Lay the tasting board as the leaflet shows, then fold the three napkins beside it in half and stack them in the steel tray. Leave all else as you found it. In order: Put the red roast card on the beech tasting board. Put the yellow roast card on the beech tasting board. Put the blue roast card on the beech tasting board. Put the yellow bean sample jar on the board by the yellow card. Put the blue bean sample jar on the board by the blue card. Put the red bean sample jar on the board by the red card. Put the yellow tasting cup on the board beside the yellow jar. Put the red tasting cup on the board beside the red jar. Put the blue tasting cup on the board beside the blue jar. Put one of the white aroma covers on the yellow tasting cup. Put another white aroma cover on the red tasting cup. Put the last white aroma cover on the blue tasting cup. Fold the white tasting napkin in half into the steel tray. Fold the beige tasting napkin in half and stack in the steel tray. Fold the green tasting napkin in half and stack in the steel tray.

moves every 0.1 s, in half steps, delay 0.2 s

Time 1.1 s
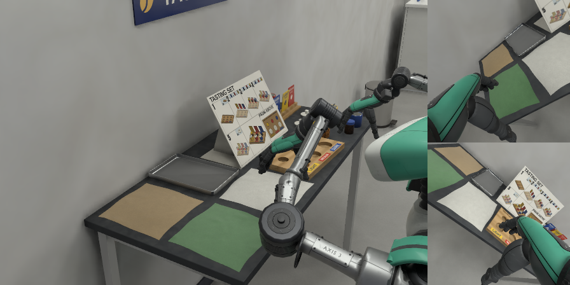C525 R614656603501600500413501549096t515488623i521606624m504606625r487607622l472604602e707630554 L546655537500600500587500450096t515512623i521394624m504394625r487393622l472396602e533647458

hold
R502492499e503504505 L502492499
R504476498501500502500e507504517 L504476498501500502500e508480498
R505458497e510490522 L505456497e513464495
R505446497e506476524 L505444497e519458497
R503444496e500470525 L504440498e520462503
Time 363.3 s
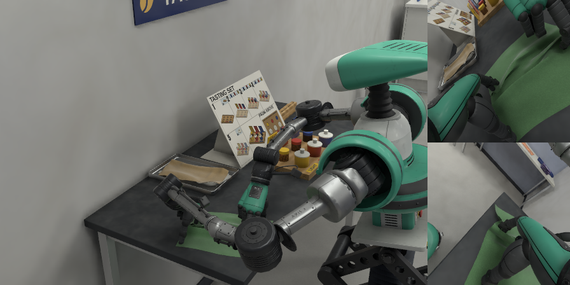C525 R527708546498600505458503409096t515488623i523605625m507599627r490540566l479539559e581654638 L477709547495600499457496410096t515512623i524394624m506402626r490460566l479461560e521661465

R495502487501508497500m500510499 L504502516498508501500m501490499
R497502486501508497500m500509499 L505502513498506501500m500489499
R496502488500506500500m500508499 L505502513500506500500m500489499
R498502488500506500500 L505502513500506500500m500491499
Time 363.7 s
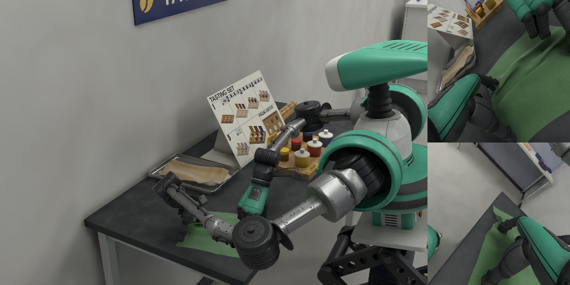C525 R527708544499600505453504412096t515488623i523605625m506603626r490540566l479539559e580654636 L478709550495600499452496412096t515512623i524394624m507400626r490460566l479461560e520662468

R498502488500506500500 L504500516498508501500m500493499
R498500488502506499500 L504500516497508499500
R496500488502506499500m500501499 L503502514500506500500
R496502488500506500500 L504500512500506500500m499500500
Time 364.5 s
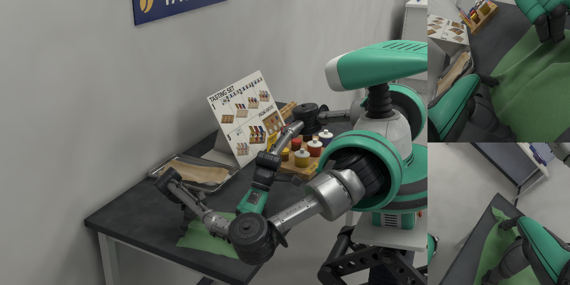C525 R525709539500600505445504416096t515488623i523605625m506609625r490540566l479539559e577655633 L479709555495600499444496417096t515512623i524394624m506390625r490460566l479461560e518663474

R499502494m500501500
L501502502
Ri500503499
Ri500503499
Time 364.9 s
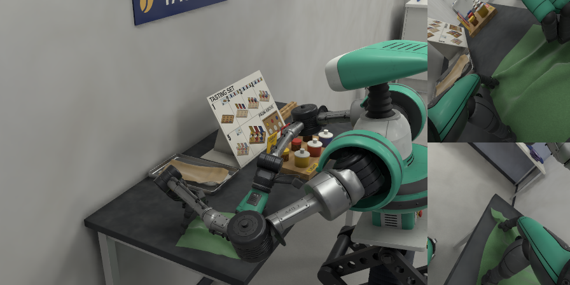C525 R525709537500600505442504419096t515488623i524603625m506605626r490540566l479539559e576655631 L480709557494600499441496419096t515512623i524394624m506394625r490460566l479461560e518664476

Ri500503499m501504500 Lm499498500
hold
hold
Rm501505499
hold
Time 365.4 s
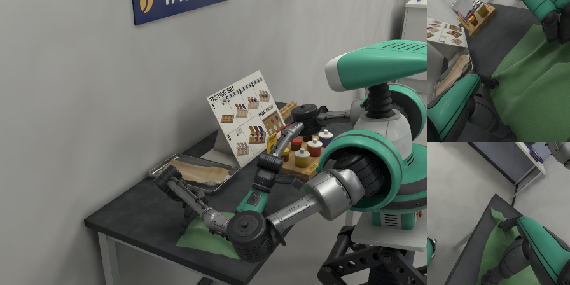C525 R525709537500600505442504419096t515488623i524605624m506606625r490540566l479539559e576656631 L480709557495600499441496419096t515512623i524394624m506394625r490460566l479461560e518664476

Lm500497500
hold
hold
hold
hold
Lm499497501
hold
Rm500502500 Lm499496500
hold
hold
hold
hold
hold
Rm501501500
hold
Lm500496499
hold
Rm500501501
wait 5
Rm500501499 Lm499497499
hold
hold
hold
Lm500498500
hold
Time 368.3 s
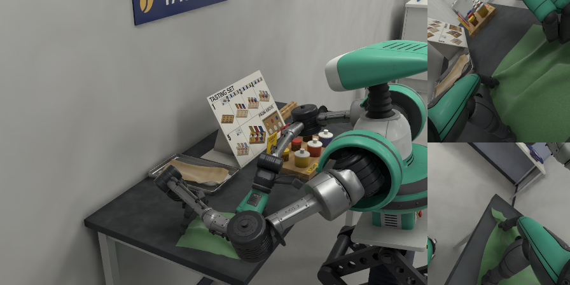C525 R525709537500600505442504418096t515488623i524606624m506607625r490540566l479539559e576656631 L480709557495600499441496419096t515512623i524394624m506393625r490460566l479461560e518664476

Lm500499500
Rm501500500
R501498502502498499500 L500498500
R502492504 L500492500500498500500m500499501
R500488509500494500500m500500501 L498488496500494500500
R500488516500488500500 L498486492500490500500m500501500
R500494521500486500500m499499500 L500492487500488500500m500502500
R502498524500484500500 L501496481500484500500
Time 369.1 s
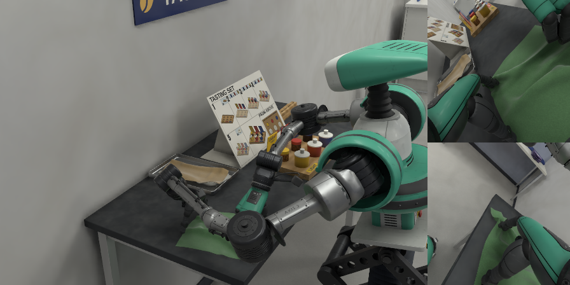C525 R525707539500600505445504417096t515488623i524606624m507607625r490540566l479539559e577655632 L480707557495600499444496418096t515512623i524394624m506392625r490460566l479461560e518663475

R502502524500484500500 L500500479500482500500
R501504522500486500500 L500500484500484500500
R500508516500490500500 L501506490500490500500
R500512509 L502512495
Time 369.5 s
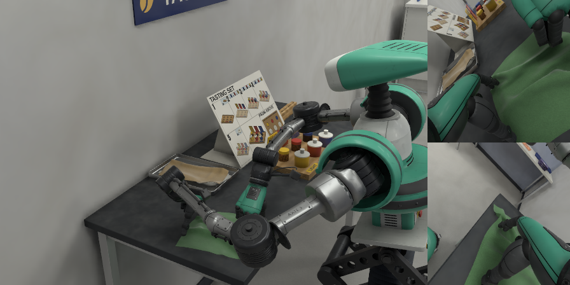C525 R525707543499600505455504411096t515488623i524606624m506606625r490540566l479539559e579654635 L480707553495600498453496412096t515512623i524394624m506393625r490460566l479461560e519662470

R499510503 L501510497500498500500
hold
R500502500
hold
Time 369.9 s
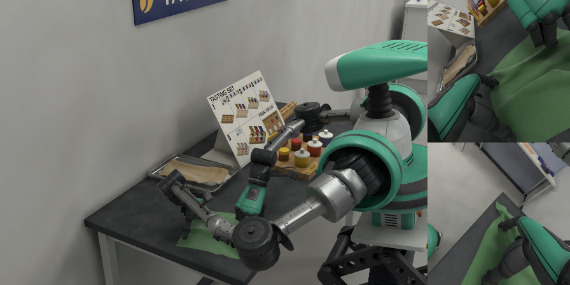C525 R525709545499600505458504409096t515488623i524606624m506606625r490540566l479539559e580655636 L480708552495600498457496410096t515512623i524394624m506393625r490460566l479461560e520663468

Rm500501501
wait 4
Rm500502500
hold
hold
L500500500
Rm500502499
hold
hold
R500502500
Rm499502500
hold
hold
L500502500
L500504500
hold
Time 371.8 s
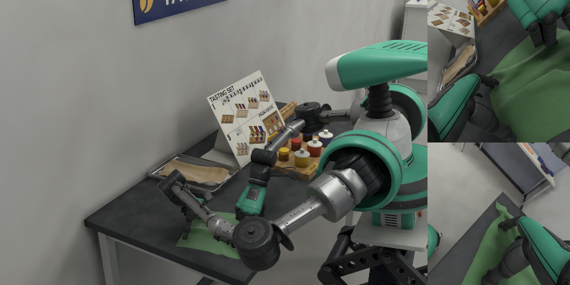C525 R525709545499600505458504409096t515488623i524606624m506606625r490540566l479539559e580655636 L480708552495600498457496410096t515512623i524394624m506393625r490460566l479461560e520663468

Rm500502501
hold
hold
hold
Lm501500500
hold
L500502500
Rm499503499 L500504500
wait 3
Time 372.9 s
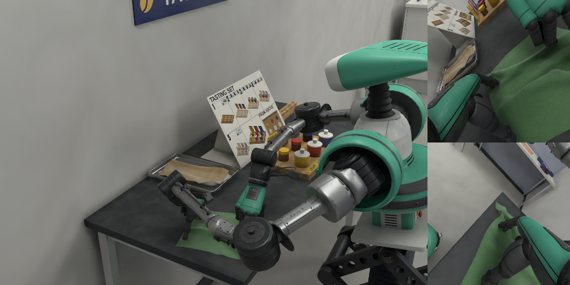C525 R525709545498600505458503409096t515488623i524606624m506606626r490540566l479539559e580655636 L480709552495600499457497410096t515512623i524394624m506394625r490460566l479461560e520663468

hold
L500502500
Rm500502500
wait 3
R501502502 L499502498
R502502504 L497502495
R502502508m500502500 L495502491m500500501
R503502510 L495502491
R505502509 L495502491
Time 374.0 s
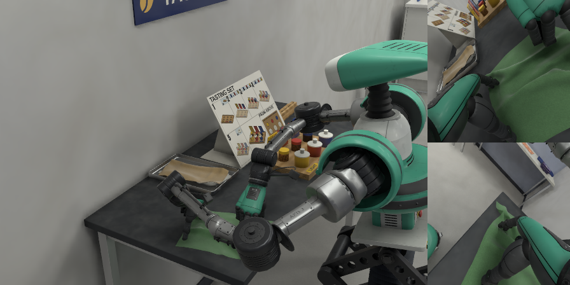C525 R526709545499600505458504410096t515488623i524606624m506608625r490540566l479539559e580655637 L480709552495600499457497410096t515512623i524394624m506392625r490460566l479461560e521663468

R505502509m499497501 L494502489m500504501
R505502509m500496501 L494502489m500506501
R503502510m500494501 L494502489
R503502510m500493501 L494502489m500507501
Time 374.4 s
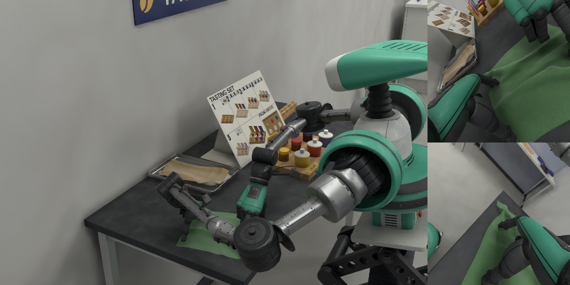C525 R526709547499600505458504410096t515488623i524606624m506612625r490540566l479539559e581655638 L479709550495600499456497410096t515512623i524394624m506390625r490460566l479461560e521663467

R505502509m500492501 L493502488m500507501
R505502509 L493502488m500508501
R505504509m500493501 L494502489
R505502509m500493501 L494502489
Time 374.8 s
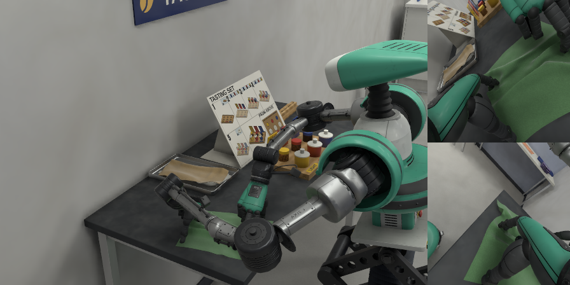C525 R527709549498600505458504409096t515488623i524606624m506609624r490540566l479539559e583655640 L478709548495600499456497410096t515512623i524394624m506391625r490460566l479461560e521662466

R506502511m500492502 L494502489m501507501
L495502491
R500504504 Lm500507502
hold
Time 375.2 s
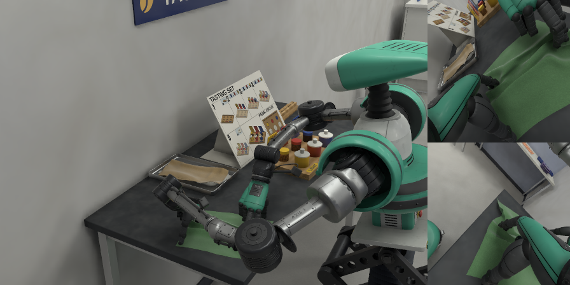C525 R528709551498600505458503409096t515488623i524606624m506607625r490540566l479539559e584655641 L477709546495600499456497410096t515512623i524394624m507394625r490460566l479461560e521662465

hold
L499504498m500505501
Rm500493501
hold
hold
hold
Rm500493502
Lm500504501
hold
Lm500504500
hold
Rm500493501
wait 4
Lm499504501
hold
hold
Lm500504502
hold
Rm499493500
hold
hold
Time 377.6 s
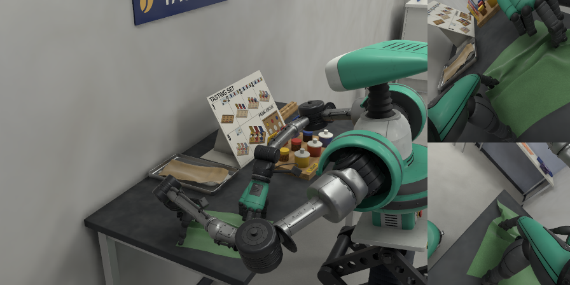C525 R528709551498600504458503409096t515488623i524606624m506606626r490540566l479539559e584656641 L477709546495600499456497410096t515512623i524394624m506394626r490460566l479461560e521662465

hold
Rm500495501 Lm500503500
hold
hold
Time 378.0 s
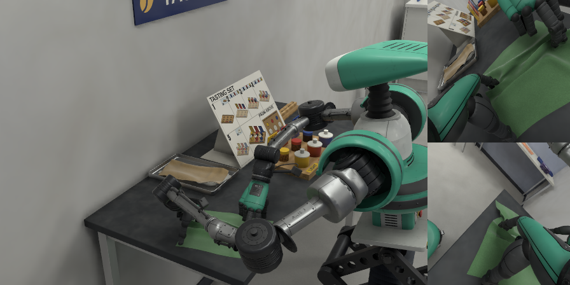C525 R528709551498600504458503409096t515488623i524606624m506605625r490540566l479539559e584656641 L477709546495600499456497410096t515512623i524394624m506394625r490460566l479461560e521662465

Rm500495502
Rm500496502
hold
hold
hold
Rm500496501
hold
Rm500497501
hold
hold
Rm500497500
hold
R501504502
Rm500498501
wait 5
Lm499503501
hold
hold
Rm501497500
hold
R498500501 L499498498
R498490501 L499488498m500503501
R498482501500500500500 L500478500500500500500
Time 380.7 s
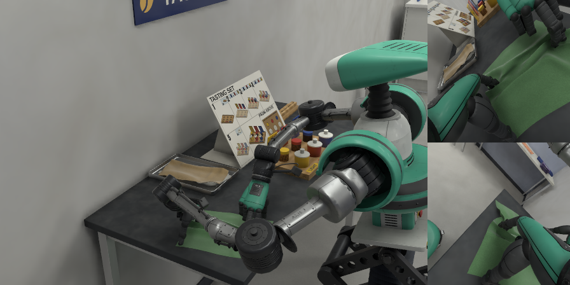C525 R528709551498600505458503410096t515488623i524606624m506606625r490540566l479539559e584655642 L477709546495600499456497410096t515512623i524394624m506394625r490460566l479461560e521662465

R501476497498500501500m500501500 L501472502502500499500m501499500
R504480498 L501476502502500499500m500498499
R502488499m499502500 Lm500497499
hold
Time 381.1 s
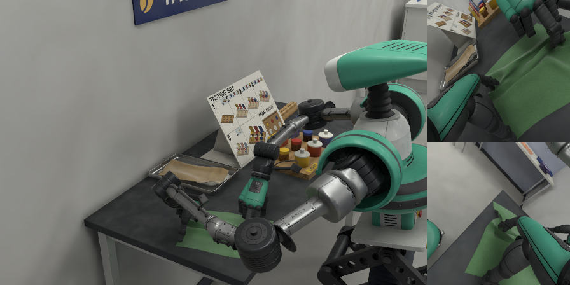C525 R528706551498600504457503410096t515488623i524606624m507604625r490540566l479539559e584654642 L477705546495600499456497410096t515512623i524394624m506396626r490460566l479461560e521661465

hold
Rm500501500
Rt500504502i500498501m500499500 Lt500499500i500501500m500501500
R500500496t500512502i500493501m500493500 L501498502t500494501i500506501m500507500
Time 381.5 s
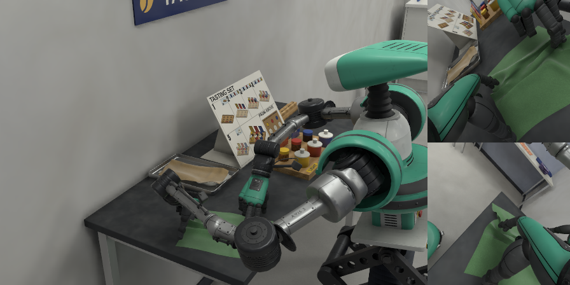C525 R528704551498600504457503410096t515488623i524606624m506606625r490540566l479539559e584654642 L477704546496600500456498410096t515512623i524394624m506394625r490460566l479461560e521661465

R498498492t500517501i500488501m500488500 L504498507t500489501i500511501m500512500
R497498486t500512500i500488500m500488500 L507498512t500485501i500514501m500512500
R494498480497500499500i500489500m500488500 L509500518502500499500t500487500i500512500m500512500
R491500475i500489500m500488500 L511500524501500497500t500488500i500511500m500512500
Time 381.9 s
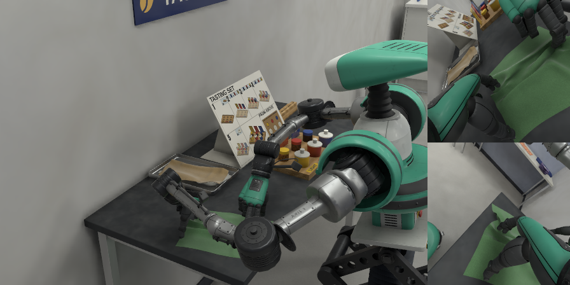C525 R528704550499600504457503410082t514500625i524596626m506597625r490540566l479539559e584654641 L478704547496600500456498410086t515504624i524403626m506402625r490460566l479461560e521661465

R487498471t500501498i500488500m500488500 L513500529t500487500i500511500m500512500
R486498469498500501500t500507500i500489500m500488500 L513500529501500497500t500485500i500512500m500512500
R489498474t500513500i500488500m500488500 L512500527t500488500i500512500m500512500
R492500481497500499500t500512500i500488500m500488500 L509500520t500490500i500512500m500512500
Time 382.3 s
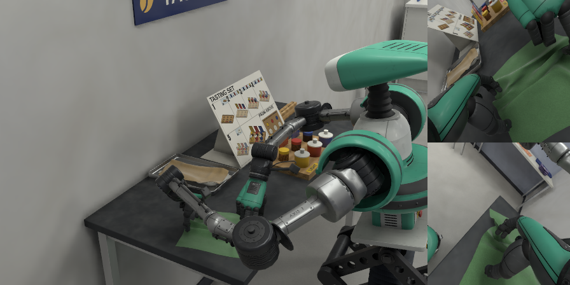C525 R525704544499600503458502409063t515504624i524581626m506582625r490540566l479539559e581654638 L480704552497600500456499410055t515488624i524418626m506417625r490460566l479461560e520662468

R495500487t500510500i500489500m500489500 L508500514t500491500i500511500m500512500
R496502493t500510500i500494500m500495500 L504500507t500493500i500506500m500505500
Rt500510500i500497500m500496500 Lt500497500i500504500m500504500
Rt500502499i500497499m500497499 Lt500501500m500501500
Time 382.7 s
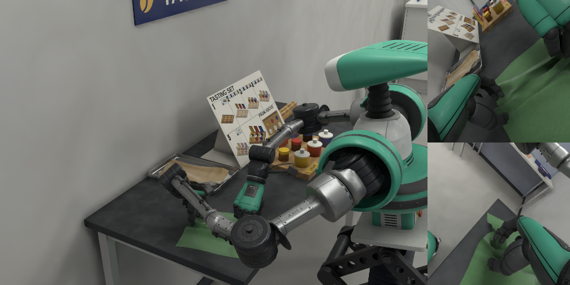C525 R524704541500600502458501409035t515518624i524567626m506568626r490540566l479539559e578655634 L482704556498600500456499410028t515475624i524432626m506432625r490460566l479461560e519663470

Rt501500500i500499500m500499500 Lt500495499i499504499m500504499r500500499l500500499
Rt500504500i500499500m500498500 Lt500500499i500501500m500501500r500500501l501500500
Rt500504500i500499500m500498500 L500500500t500499500i500499500r500500501
R503502501t500505500 L500504500r500500501
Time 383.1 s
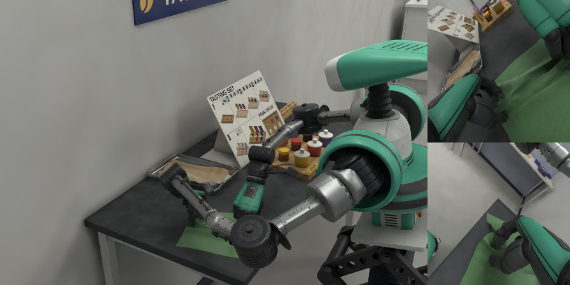C525 R524704540499600502458501409027t515523624i524565625m506565625r490540566l479539559e578655634 L482704556498600500456499410021t515472624i523436625m506435625r490460565l479461559e519663470

R503508501t500503499i500498499 L500508500i500499500
R502514499t501509498i499495499m500496499r500500498l500500499 L501512502
R500514500t500502500i500500501m501500500r499500500l501500500 L501514502
R501514497t500504499i500499500m500498499r500500499 L500514500
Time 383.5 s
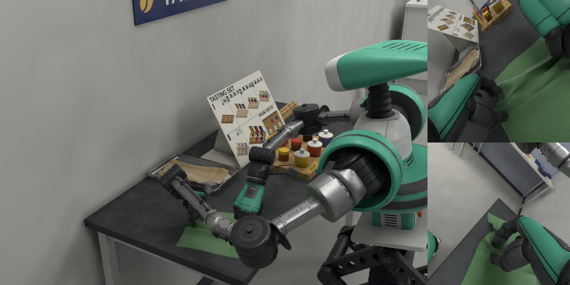C525 R524705541499600502458501409020t515529624i524563625m506563625r490540566l479539559e578656634 L482705556498600500456499410023t515472624i524434625m506435625r490460566l479461560e520663470

R501512497t499497502i501503501m500502501r500500501 L500512500
R501510497t499498501i500501500 L500510500
hold
R502502499
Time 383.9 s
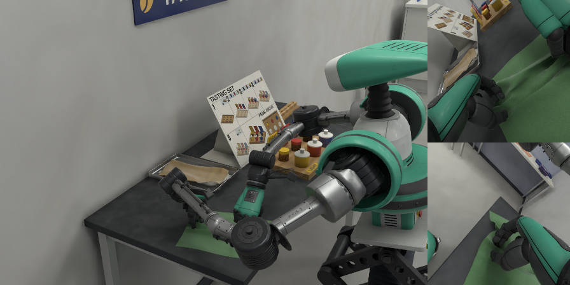C525 R524708540499600502458501409016t515532624i524563625m506562625r490540566l479539559e578657633 L481708557498600500456499410023t515472624i524435625m506435625r490460566l479461560e520664471

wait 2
Rt500502500i500499500m500498500 Lt500499500i500501500m500501500
Rt500506500i500495500m500495500 L502502499t500495500i500505500m500505500
Rm500494500
Rt500505500i500495500m500494500 L500500500t500496500i500506500m500505500
